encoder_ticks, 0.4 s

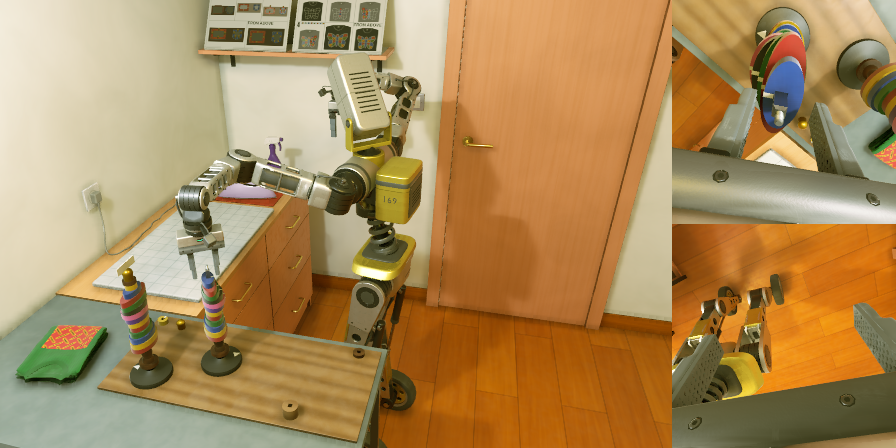R joints 1 118 36 120 -47 103 -136, 273 -297 1256, 0 0 -100, 0 -100 0, 110. L joints 110 18 80 86 71 95 27, 250 612 1154, 0 0 -100, 74 67 0, 46. Torso joints 481. Base. Camera -535 1504 1894, 37 -80 -47, -91 -41 -2
2058,3388,2459,3411,1519,3224,504,110,3294,2248,2958,3024,2861,3129,2351,46,481,0,0,2048

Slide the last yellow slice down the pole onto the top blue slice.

2058,3388,2460,3412,1519,3224,504,110,3256,2160,2977,2971,2881,3127,2416,46,481,0,0,2048
